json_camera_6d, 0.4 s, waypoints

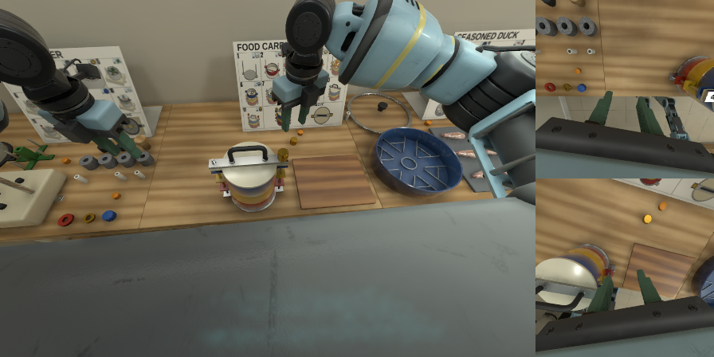R 68 -145 463, 0 50 87, 85 -45 26, 42. L -327 -62 407, 0 50 87, 99 12 -7, 43. Base. Head -6 60. Camera 555, 0 -50 -87
{"right": {"position": [0.068, -0.145, 0.463], "rotation": [-0.524, -0.739, 0.424, 0.852, -0.453, 0.263], "gripper": 0.042}, "left": {"position": [-0.327, -0.062, 0.407], "rotation": [0.140, -0.859, 0.492, 0.990, 0.120, -0.072], "gripper": 0.043}, "base": [0.000, 0.000, 0.000], "head": [-0.101, 1.051]}

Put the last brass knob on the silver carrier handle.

{"right": {"position": [0.079, -0.174, 0.507], "rotation": [-0.840, -0.474, 0.265, 0.543, -0.730, 0.415], "gripper": 0.042}, "left": {"position": [-0.327, -0.062, 0.407], "rotation": [0.140, -0.859, 0.492, 0.990, 0.120, -0.072], "gripper": 0.043}, "base": [0.000, 0.000, 0.000], "head": [-0.099, 1.050]}
